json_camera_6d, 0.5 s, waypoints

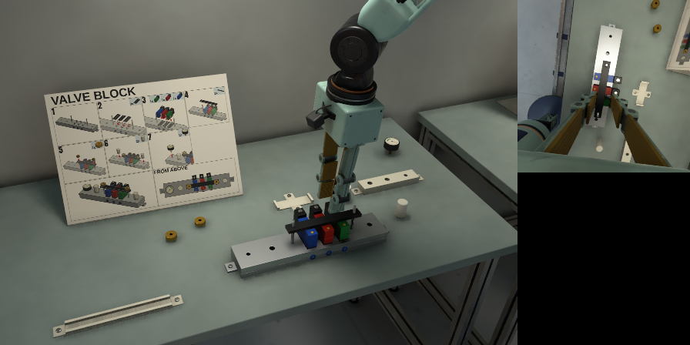R 153 47 1118, -6 80 60, -37 -58 73, 39. Camera 823, 1 -81 -58
{"arm": {"position": [0.153, 0.047, 1.118], "rotation": [-0.928, 0.177, -0.329, -0.368, -0.576, 0.730], "gripper": 0.039}}

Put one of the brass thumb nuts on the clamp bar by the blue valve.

{"arm": {"position": [-0.012, 0.037, 1.153], "rotation": [-0.640, 0.317, -0.700, -0.662, -0.690, 0.292], "gripper": 0.045}}
